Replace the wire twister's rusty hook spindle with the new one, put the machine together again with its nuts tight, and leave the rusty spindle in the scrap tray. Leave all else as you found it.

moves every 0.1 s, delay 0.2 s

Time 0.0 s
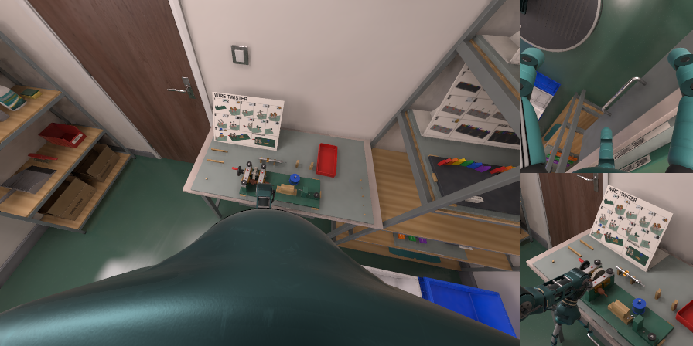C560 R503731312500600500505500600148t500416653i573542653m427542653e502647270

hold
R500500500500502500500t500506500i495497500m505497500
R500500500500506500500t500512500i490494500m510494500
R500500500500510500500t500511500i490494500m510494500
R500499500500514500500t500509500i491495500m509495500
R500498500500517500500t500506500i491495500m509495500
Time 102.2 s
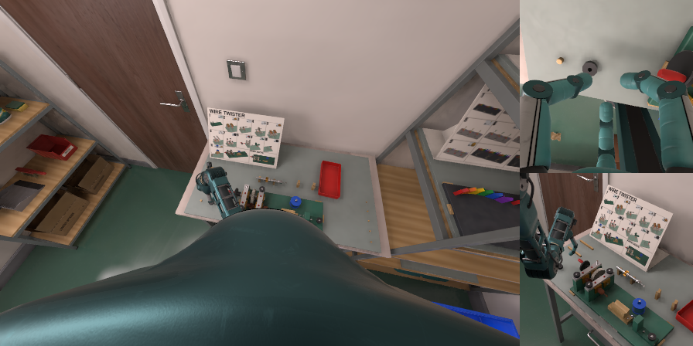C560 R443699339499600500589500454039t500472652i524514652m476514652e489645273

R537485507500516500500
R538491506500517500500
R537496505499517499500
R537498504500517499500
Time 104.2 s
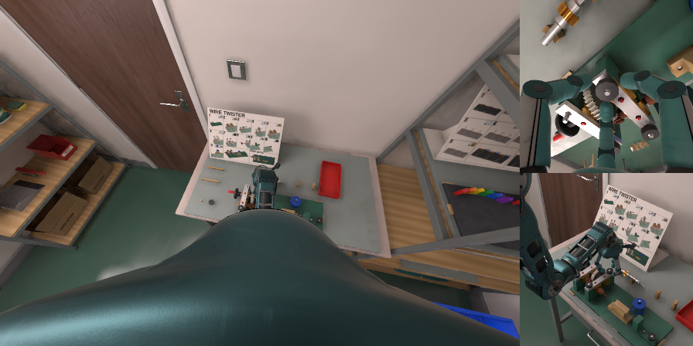C560 R502700346500600499518499402039t500472652i524514652m476514652e502648263

hold
R500500499
Rt500502500i498499500m502499500
Rt500508500i493496500m507496500
Rt500504500i498499500m502499500
Rt500509497i488493495m512493495
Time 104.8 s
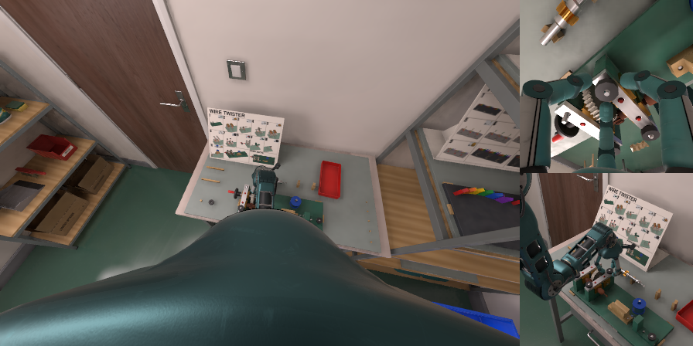C560 R502700345500600500518499402039t500472652i524514652m476514652e502648262

Rt500521489i473484483m527484483
Rt500532480i462478469m539478469
R500499501501499500500t500526485i468482476m533481476
R500499501501492500500i469482477
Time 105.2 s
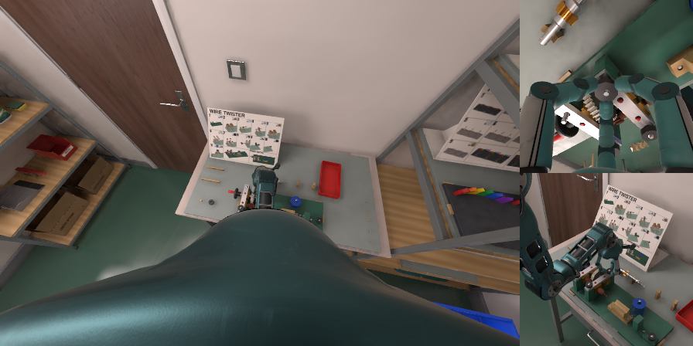C560 R502700345500600499518499402023t500480651i517510650m482510651e502649262

R500499501500484500500t500529482i466480472m535480472
R500499501499473500500t500529483i466480473m534480473
R501499501500465500500t500523487i472484480m528483480
R501499501500461501500t500523488i473484481m528484481
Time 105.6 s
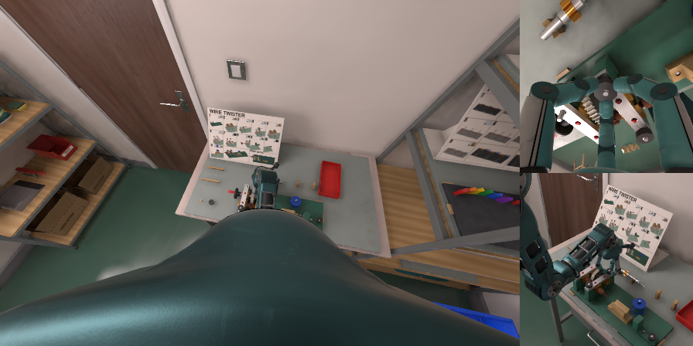C560 R502700345501600500530500405021t500481650i516509650m483510650e502648263

R501500501500459501500t500526485i469482477m531482476
R501500501500459500500t500529482i466480472m535480471
R500500501500460500500t500532479i463478468m538478467
R500500500499460500500
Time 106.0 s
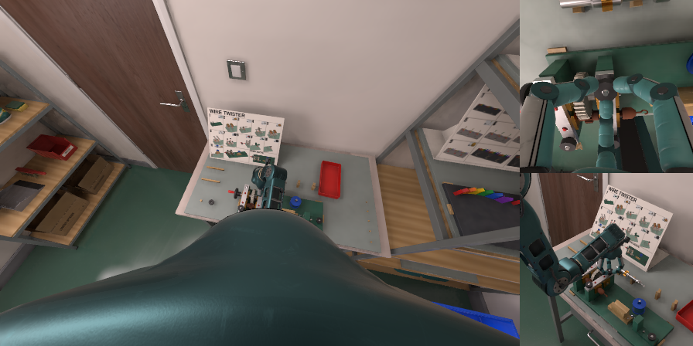C560 R502700345500600500576500435022t500480651i516509650m483510651e505647269

R500500500499460500500
R500500500499460500500i464478468
R500499500499462500500t500525486i471483479m530482478
R500499500499476500500t500509496i489493494m511493494
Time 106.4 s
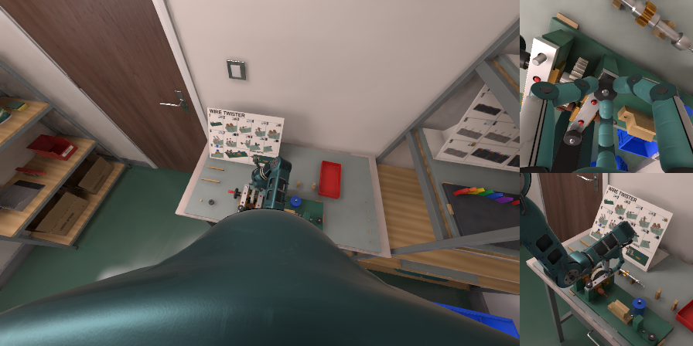C560 R501700345500600500599500489021t500481650i516509650m484509650e507644278

Rt500499500i500500501m500500501
Rt500499500i501500500m499500500
Rt500499500i501501500m499500500
Rt500499499i501501499m499501499
